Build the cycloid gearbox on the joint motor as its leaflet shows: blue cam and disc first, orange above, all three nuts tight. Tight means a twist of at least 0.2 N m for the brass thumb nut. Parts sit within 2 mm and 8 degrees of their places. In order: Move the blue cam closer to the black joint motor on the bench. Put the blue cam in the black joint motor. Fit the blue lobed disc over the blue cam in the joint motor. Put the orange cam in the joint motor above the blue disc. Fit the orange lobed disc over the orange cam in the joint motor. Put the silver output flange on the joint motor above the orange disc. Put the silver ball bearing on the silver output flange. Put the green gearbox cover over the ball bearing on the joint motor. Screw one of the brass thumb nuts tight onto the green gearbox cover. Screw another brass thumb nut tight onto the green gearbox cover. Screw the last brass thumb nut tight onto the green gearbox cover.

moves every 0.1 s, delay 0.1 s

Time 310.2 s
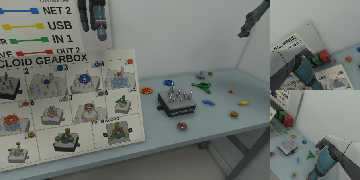C534 R603525355500600500457500590119t521487652i530630654m506630655e666560286 L477518346500600500543500410119t521514652i530370654m506370654e394514280

hold
B501502500
B504506500
B507513500
B511520500
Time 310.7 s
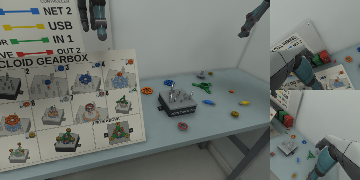C534 R603525355500600500457500590119t521487652i530630654m506630655e665560286 L477518346500600500543500410119t521514652i530370654m506370654e393514280

B514527500
B517531500
B519534500
B520536499
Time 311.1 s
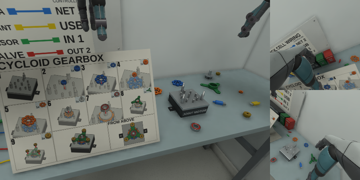C534 R603525355500600500457500590119t521487652i530630654m506630655e666560286 L477518346500600500543500410119t521514652i530370654m506370654e394514280

B521537499
B520536499
B519534500
B517531500
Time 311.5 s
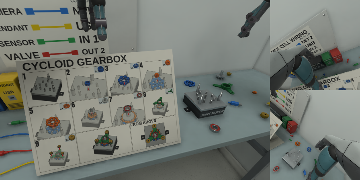C534 R603525355500600500457500590119t521487652i530630654m506630655e666560286 L477518346500600500543500410119t521514652i530370654m506370654e394514280

B515527500
B511521500
B508514500
B504507500
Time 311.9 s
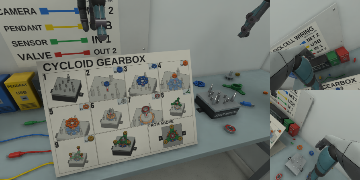C534 R603525355500600500457500590119t521487652i530630654m506630655e667560286 L477518346500600500543500410119t521514652i530370654m506370654e395514280

hold
hold
hold
hold
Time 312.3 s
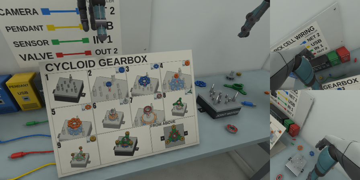C534 R603525355500600500457500590119t521487652i530630654m506630655e666560286 L477518346500600500543500410119t521514652i530370654m506370654e394514280

hold
hold
Le496486492
Le492473484
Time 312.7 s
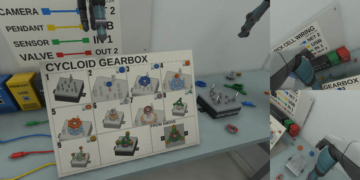C534 R603525355500600500457500590119t521487652i530630654m506630655e666560286 L477518346500600500543500410119t521514652i530370654m506370654e393512279

Le491467480
Le494466480
Le495468480
Le497468480
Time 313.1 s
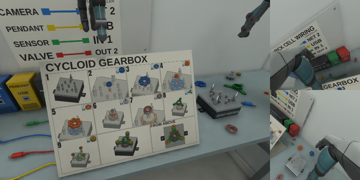C534 R603525355500600500457500590119t521487652i530630654m506630655e666560286 L477518346500600500543500410119t521514652i530370654m506370654e391499271

Le499468480
Le500468479
Le502468479
Le503472481
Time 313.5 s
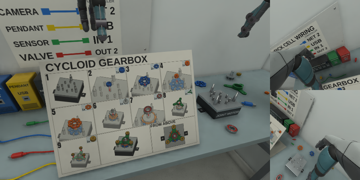C534 R603525355500600500457500590119t521487652i530630654m506630655e666560286 L477518346500600500543500410119t521514652i530370654m506370654e391486263

hold
hold
hold
hold
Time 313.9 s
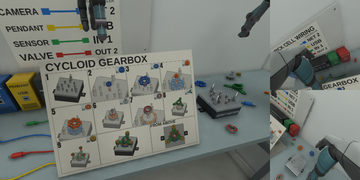C534 R603525355500600500457500590119t521487652i530630654m506630655e666560286 L477518346500600500543500410119t521514652i530370654m506370654e392482260

Li499500500m500506500
Li496500500m500535495
Li494500499m501565470
Li493500499m502563449
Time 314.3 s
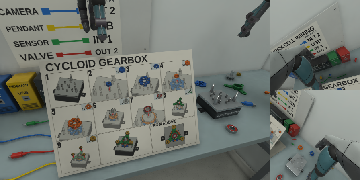C534 R603525355500600500457500590119t521487652i530630654m506630655e666560286 L477518346500600500543500410104t521514652i526371653m506407647e392482261

Lm503538447
Lm502513467
hold
Lm500501496
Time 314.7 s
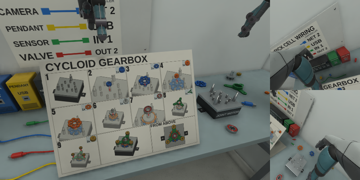C534 R603525355500600500457500590119t521487652i530630654m506630655e666560286 L477518346500600500543500410085t521514652i522370653m509445594e392482260

hold
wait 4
L499503502500506500500t500499500i500505502e492513503
L497508506500513499500t500496501i500511502e485528507
L493514510500521498500t500493502i500514502e477538505
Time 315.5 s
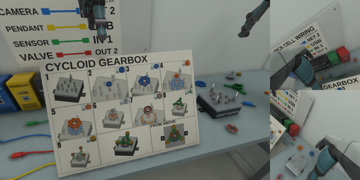C534 R603525355500600500457500590119t521487652i530630654m506630655e666560286 L477519346500600500538500407084t522513652i522373653m508445593e389487262

L492518514499526497500t500491501i500513500e475539501
L492519515499529497500t500489501i500510500e475540499
L493520515499530497500t500489500i500510500e479539500
L494521514500531497500t500490500i500511495e482540501
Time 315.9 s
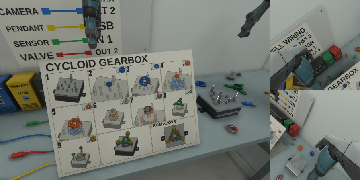C534 R603525355500600500457500590119t521487652i530630654m506630655e666560286 L474526352502600498502498400064t522502654i522390655m508445593e380502263

L494522514499531497500t500490499i501511489e486539503
L493524512499530497500t500491499i502510484e490538505
L494524511499530498500t500491495i503509486
L496528509500530498500t501490488i502509491
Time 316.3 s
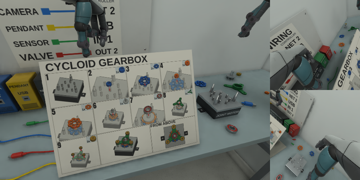C534 R603525355500600500457500590119t521487652i530630654m506630655e666560286 L472535356504600495460497408043t522489653i523405641m508445593e376518264

L497529508500530498500t502489482i501509496
L496531507500530499500t502491484i501508499
L496531506500530499500t501492491e506531512
L496533505500530500500t500491497
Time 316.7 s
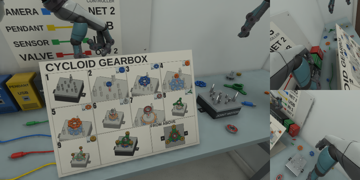C534 R603525355500600500457500590119t521487652i530630654m506630655e666560286 L470547360503600494425498434025t524476635i525416635m508445593e377533269

L497535504501530500500t500491499
L498538503502530500500t500500501i501504498m500500499
L497540502503530501500t500502500i500501500e511528511
L497543501506529501500t500499500e508527507
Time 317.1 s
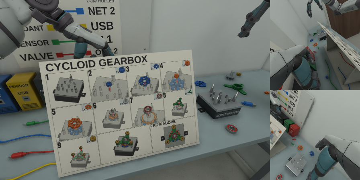C534 R603525355500600500457500590119t521487652i530630654m506630655e666560286 L469561361501600496405500470017t524469634i526419634m508445593e381545274

L498546499509527501500t500498499i500501500e504530502
L499546498512522500500t501491497i501507497m500500497e499532496
L499541498513516500500t500498500i500499500m500500501e494529490
L498533497511510500500m500500501e492523488
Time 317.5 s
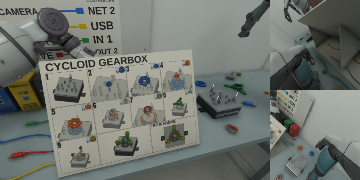C534 R603525355500600500457500590119t521487652i530630654m506630655e666560286 L468580361501600510400501505011t524465632i527422633m508445591e381557273

L498525496508507500500i499495502e492518489
L500517497506504499500e494514491
L501511499504503499500e496509494
L500505500
